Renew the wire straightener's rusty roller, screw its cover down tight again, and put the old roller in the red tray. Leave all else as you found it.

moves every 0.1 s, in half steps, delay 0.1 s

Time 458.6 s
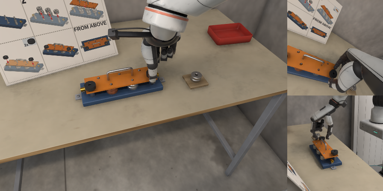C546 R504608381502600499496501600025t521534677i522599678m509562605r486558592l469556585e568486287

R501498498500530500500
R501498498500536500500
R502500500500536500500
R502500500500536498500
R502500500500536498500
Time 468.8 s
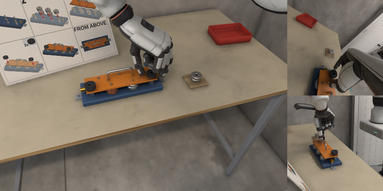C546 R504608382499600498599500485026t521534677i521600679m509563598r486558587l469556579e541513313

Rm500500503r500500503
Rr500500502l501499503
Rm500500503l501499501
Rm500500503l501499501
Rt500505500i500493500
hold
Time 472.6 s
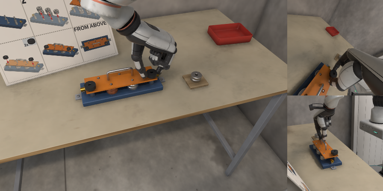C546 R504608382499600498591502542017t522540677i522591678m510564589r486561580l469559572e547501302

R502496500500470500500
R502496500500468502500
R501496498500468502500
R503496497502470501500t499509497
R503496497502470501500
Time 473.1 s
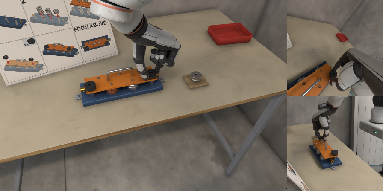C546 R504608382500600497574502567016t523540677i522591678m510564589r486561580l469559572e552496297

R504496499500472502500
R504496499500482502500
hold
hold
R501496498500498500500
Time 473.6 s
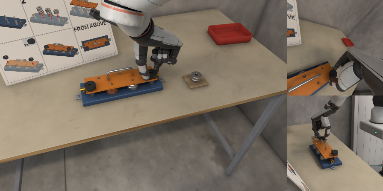C546 R504608382499600498562502578017t522540676i522591678m510564589r486561580l469559572e556492294

R502496500500486500500
R502496500500472502500
R504494499500466502500
R504496499500464502500
R504496499499464502500
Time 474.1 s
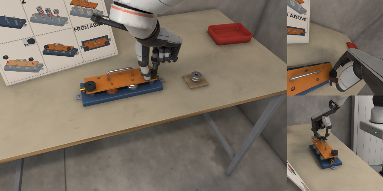C546 R504608382500600498544502590017t522540676i522591678m510564589r486561580l469559572e559490292

R504496499499464502500
R502496500500464502500
R504494499501464504500
R504496499501464504500
R504496499500466502500
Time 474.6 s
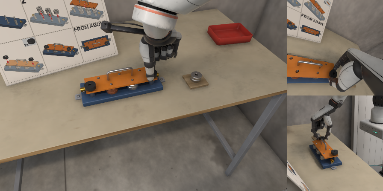C546 R504608382500600497511503599017t522540676i522591678m510564589r486561580l469559572e566487288

R504496499500476502500
hold
Rt498509498
hold
R502498500500500500500t498508499i501491498
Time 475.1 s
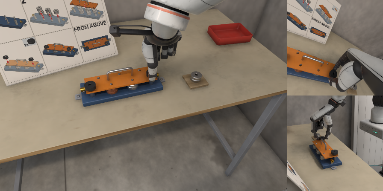C546 R504608382499600498497502600017t522540676i522591678m510564589r486561580l469559572e569486287

Rt499504499i500496499
Rt501500500i500501500
Rt501499500
Rt500499500i500502500
Rt500498500i500502500
Rt500497500i500503500
hold
Rt500499500i500503500m500498506r500497504l500499502
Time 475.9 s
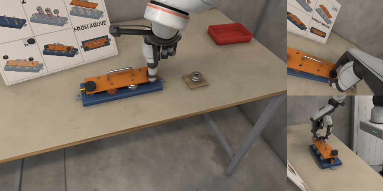C546 R505608382500600498497502600022t522536677i522594678m510564589r486561580l469559572e568486287

Rm500497510r500497509l501497508
Ri499501500m499497511r500497509l501498505
Rm499500509r500499504l501498508
Rm500500503r500500503l501499506
Rm500501503r500500503
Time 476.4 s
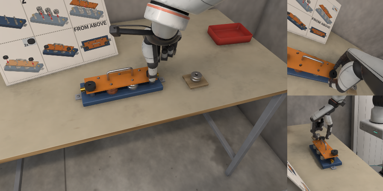C546 R504608382500600498497502600022t522535677i522598678m509560601r486557589l469556579e568486287

Rm500501503
Rr500500503
R501498498500510500500
R501498498500526500500
R501498498500534500500
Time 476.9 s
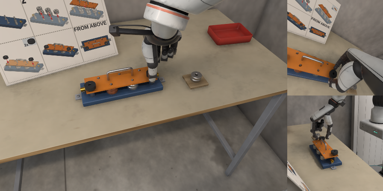C546 R505608382500600498501502600023t522535677i521598678m509562605r486557593l470556584e568486287

R502498500500534498500
R502500500500534498500
R500498498500536498500
R500500498500536498500
R501498498500534498500
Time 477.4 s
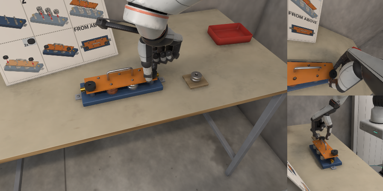C546 R504608381499600498533503594023t522535677i521598678m509562605r486557593l470556584e562488290

R501500498500536498500
R502498500500536498500
R502500500500534498500
R502500500500536498500
R502498500500536498500
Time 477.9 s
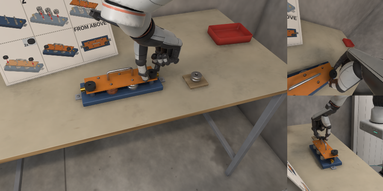C546 R504608382499600498563502578023t522535677i521598678m509562605r486557593l470556584e556492294

R502498500500536498500
R502498500498536499500
R502500500498538499500
R502500500500538498500
R502500500500538498500
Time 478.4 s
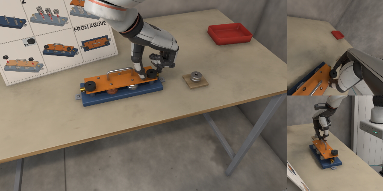C546 R504608382500600498586501551023t522535677i521598678m509562605r486557593l470556584e549499300

R502498500500538500500
R504498499498538500500
R504498499498538499500
R502500501500540498500
R502500501500540500500
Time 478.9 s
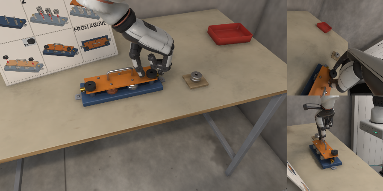C546 R504608382500600498599500516023t522535677i521598678m509562605r486557593l470556584e543506307

R504500501498540500500
R504498499498540500500
R504500499500542498500
R502500500500544498500
R502500500498544500500
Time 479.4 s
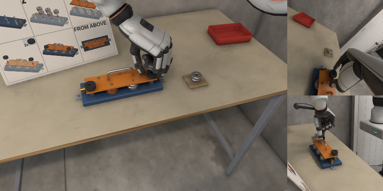C546 R504608382500600498597499477023t522535677i521598678m509562605r486557593l470556584e540515315

R504500499498538500500
R504498499498522500500
hold
R502498500
hold
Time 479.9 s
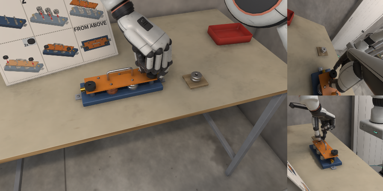C546 R504608382500600497588498452023t522535677i521598678m509562605r486557593l470556584e540521320

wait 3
Rt500504500i500495500
Rt499505500i500494500
Ri500494500
Rt499504500i500494500
Rt500501500i500496499
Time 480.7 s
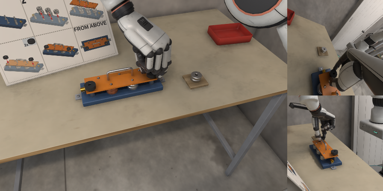C546 R504608382500600497588499452017t521539677i521593679m509562605r486557593l470556584e540521320

Rt501505499i501493498m500500498r500501498l500500499
Rt501509498i502490497m500499495r500500496l501500496
Ri502489497r500500496l501501496
Rt500510498i501488497m500500495r500500496l501501496
Rt501510498m500500495r500500496l501501496
Rr500501496
Rm500500496r500501496l500501497
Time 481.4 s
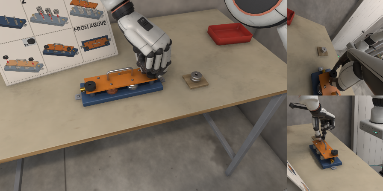C546 R504608382500600497588499452015t521540677i522592678m509562598r486557587l470557579e540521320

Rm500500496r499501496l500501497
hold
Rm500501496r499501497l500501497
hold
hold
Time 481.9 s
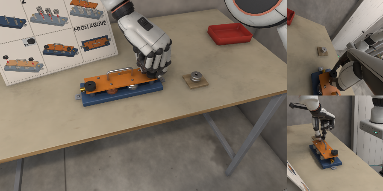C546 R504608382500600497588499452015t521541677i521592678m509562592r486558582l469558574e540521320

R502498500500494500500m500502498r500502499l500501499
R504498499500478502500
R504498499502464501500
R504498499502458501500
R502496500500456500500r500501499
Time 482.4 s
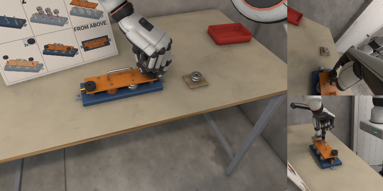C546 R504608382499600497594500466016t522540677i521591678m510564589r486560580l469560572e540517317

R502496500500456500500
R502496500502458501500
R503496497502460501500
R502496500500460500500
R502496500500460500500
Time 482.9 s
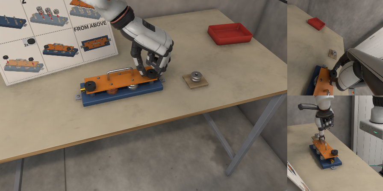C546 R504608382500600497600501506016t522540677i521591678m510564589r486561579l469560572e542508309

R501496498502460501500
R503496497502462501500
R504496499500462502500t499510497
R502496500500462502500
R502496500502464501500
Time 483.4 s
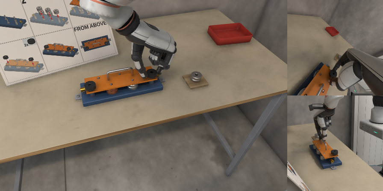C546 R504608382500600497590501543017t523540677i521591678m510564589r486561579l469560572e547501302

R501496498502464501500
R503496497500462502500
R504496499500464502500
R504496499500464502500
R502496500500464502500
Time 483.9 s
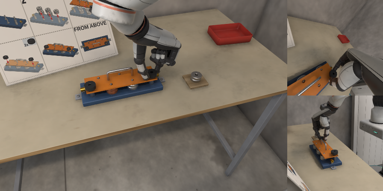C546 R504608382500600497570502571017t522540676i521591678m510564589r486561579l469560572e553494296

R504496499501464504500
R504496499501464504500
R504496499500464502500
R504496499500464502500
R504496499500466502500
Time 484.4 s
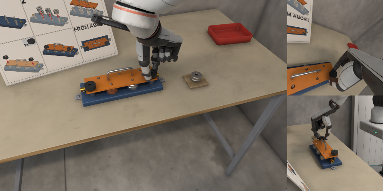C546 R504608382500600497541502591017t522540676i521591678m510564589r486561579l469560572e560489291

R504496499500466502500
R504496499501466504500
R504496499501466504500
R502496500500466502500
R504496499500476502500
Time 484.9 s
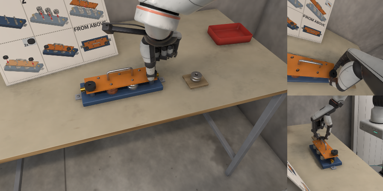C546 R504608382500600498508502600017t522540676i521591678m510564589r486561579l469560572e567486287

R504496499499490502500
hold
hold
R502498500500500500500
hold
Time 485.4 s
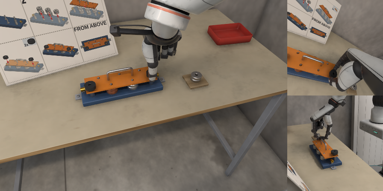C546 R505608382499600498497502600017t522540676i521591678m510564589r486561579l469560572e569485287

R501496498
hold
R502498500
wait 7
Rt498511498
Rt501511498
hold
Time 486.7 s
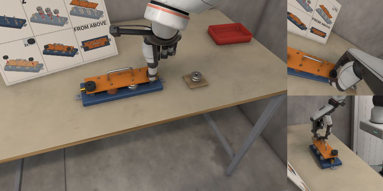C546 R504608382500600498497502600017t522540677i521591678m510564589r486561579l469560572e569486287

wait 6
Rt500507498i501493498
Rt500502500i500498500
Rt500499500i500501500
Rt500499500i500501500
Rt500498500i500502500
Rt500498500i500502500
Rt500496500i500505500m500500503r500499502l500499502
Rt500498500m500495506r500496505l501496504
Rm500499508r500497508l500498506
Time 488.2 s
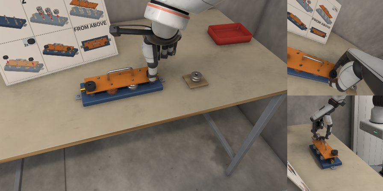C546 R504608382500600498497502600021t521537677i521594678m509564589r486561579l469560572e569486287

Rm499498511r500499505l502497505
Rm500500504r500500503l501499507
Rm500500503r500500503l501499506
Rm500500503l500501504
Rm499502505r500500503l500500502
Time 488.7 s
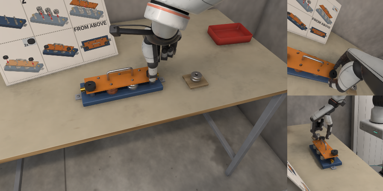C546 R504608382500600498497502600024t521535677i521598678m509561600r486557588l470555582e569486287

Rm499500503r500500503
Rm500501503r500500503
R502498500500504500500r500500503
R502498500500518500500
R501498498500530500500
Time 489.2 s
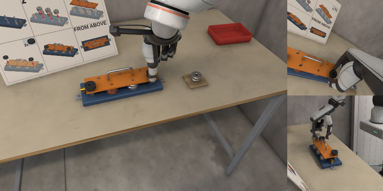C546 R505608382500600498498502600024t521535677i521599678m509562605r486557593l469555584e568486287

R500498498500534500500
R501500498500536498500
R502500500500536498500
R500498500500534498500
R502498500500536498500
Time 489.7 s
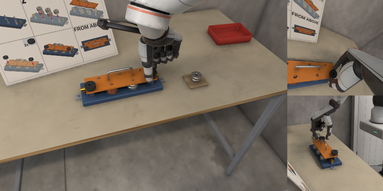C546 R504608382499600498529503596024t521535677i521599678m509562605r486557594l469555584e563488289

R501500498500536498500
R500500498500534498500
R500500500500536498500
R502498500500536498500
R502498500500536498500
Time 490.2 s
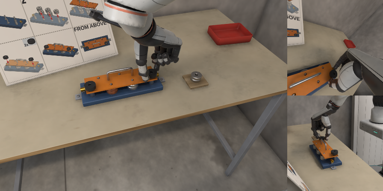C546 R504608382499600498560502580024t521535677i521599678m509562605r486557594l469555584e556492294

R502498500500536498500
R502500500498536499500
R502500500498534499500
R502500500500520498500
R504498499500506500500
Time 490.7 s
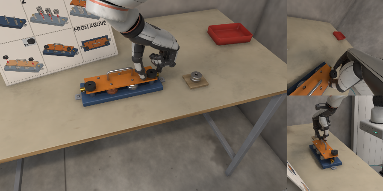C546 R504608382500600498584502555024t521535677i521599678m509562605r486557594l469555584e549498299

hold
R502498500
hold
hold
hold
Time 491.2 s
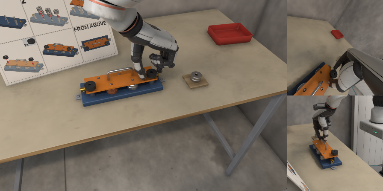C546 R504608382500600498585502552024t521535677i521599678m509562605r486557594l469555584e549499300

Rt500504500i500496500
Rt500506500i500494500
Rt500506500i500494500
R503498497t500506500i500493500
Rt500501499i500497499
Rt500505498i500494498m500500499r500500499l501500499
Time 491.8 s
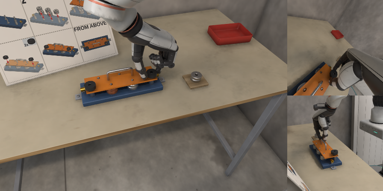C546 R504608382500600498585502553016t522540677i522593679m509562606r486557594l469555584e549498300

Rt500508497i501491497m500499495r500500496l501501497
Rt500511497i501489497l501501496
Rm500500495r500500496l501501496
Rm500500495r500500496l501501496
R502496500r500500496
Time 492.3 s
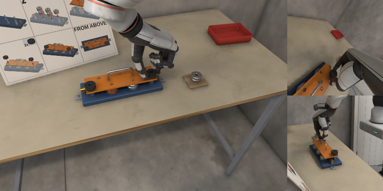C546 R504608382500600498585502553015t522541676i521592678m509562601r486557590l470556580e549498300

Rm500500496r499501496l500501497
Rm500500496r499501496l500501497
hold
Rm500500496r500501496l500501497
hold
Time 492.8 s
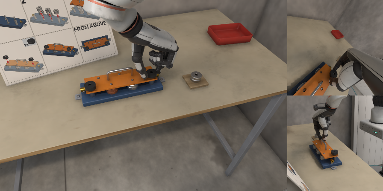C546 R504608382500600498585501553015t521541676i521592678m510562594r486558584l470558575e549498300

Rt501510498m500501497r500501497l500501498
Rm500502498r500502498
hold
hold
R502496500500492500500
R502496500500476500500
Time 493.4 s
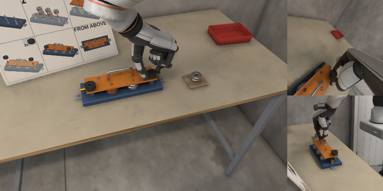C546 R504608382500600498585502553016t522541676i521592678m510564590r486560580l469559573e549498300

R503496497500466502500
R503496497500464502500
R502496500500462502500
R502496500500462502500
R504496499500464502500
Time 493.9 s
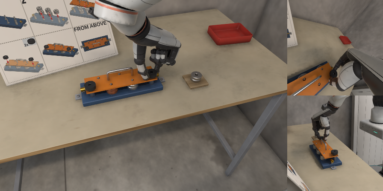C546 R504608382500600497566502575016t522541676i521592678m510564590r486560580l469559573e554493295

R504496499502464501500
R502496500502466501500
R502496500500464502500
R504496499500464502500
R503496497501466504500
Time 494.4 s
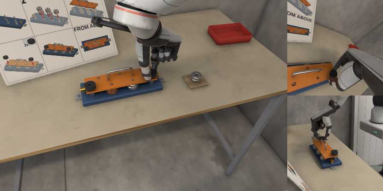C546 R504608382501600497537502593016t522541676i521592678m510564590r486560580l469559573e561489291

R503496497501466504500
R504496499500464502500t499510498m499500499r499501499
R502496500500464502500
R502496500500472502500
R504496499500484502500
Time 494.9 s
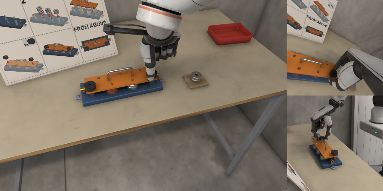C546 R504608381500600498504502600016t522541677i521592678m509564589r486561579l469559573e567486287

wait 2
R502498500500500500500
hold
R501496498
hold
R502494500
